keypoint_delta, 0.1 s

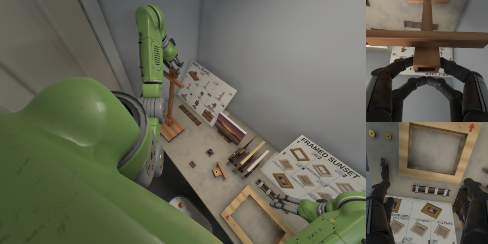R 425 645 9, 0 100 0, -75 0 66, 126, tips 18 -74 147, 18 74 147, -18 74 147, -18 -74 147. L -37 423 624, 30 91 28, -68 -1 74, 36, tips 19 25 146, 18 -27 146, -18 -5 140, -18 5 140. Base. Head 42 55. Camera 855, 0 82 57, 100 0 0

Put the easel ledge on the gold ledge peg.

R500500500500500500500500500 L499506499510501489490500511t500471488i500542481m500517491r500483491 B500500500
